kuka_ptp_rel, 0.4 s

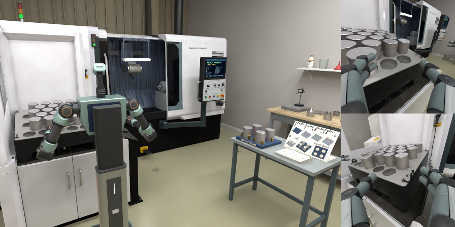R joints -6 29 115 88 -27 35, 573 -207 315, 82 57 0, 57 -82 1, 95, tips 0 -57 145, 12 55 147, -12 55 147. L joints -5 29 114 88 -28 35, 577 212 313, 82 -58 0, -58 -82 0, 95, tips 0 57 145, 12 -56 146, -12 -55 146. Torso joints 810. Base. Camera -1610 388 926, 84 -49 -25, -50 -87 2

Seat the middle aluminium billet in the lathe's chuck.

R: PTP_REL {A1 -0.07, A2 0.43, A3 -0.22, A4 1.08, A5 0.25, A6 -0.66}
R: GRIP(95.0)
L: PTP_REL {A1 0.09, A2 -0.46, A3 0.19, A4 -1.01, A5 -0.28, A6 0.57}
L: GRIP(94.5)
SET_base({forward 13.3, left 46.8, turn_left 2.26})
